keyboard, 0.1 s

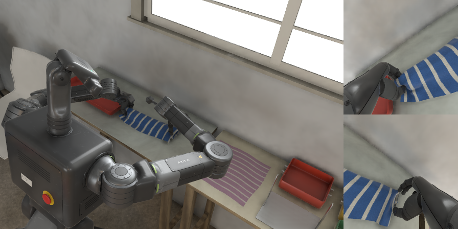R 83 940 1026, 0 100 0, 63 0 78, 43, tips 14 18 125, 23 76 125, 6 76 126, -10 40 66, -22 39 59. L -152 958 1150, 0 100 0, -45 0 -89, 3, tips 16 -38 123, 24 -57 125, 7 -54 124, -10 -43 56, -22 -42 51. Base. Camera 1757, 4 64 77, 100 -7 0

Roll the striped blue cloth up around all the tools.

R> w1 z4 thumb 1 -3 0 index 0 3 0 middle 0 3 0 L> x3
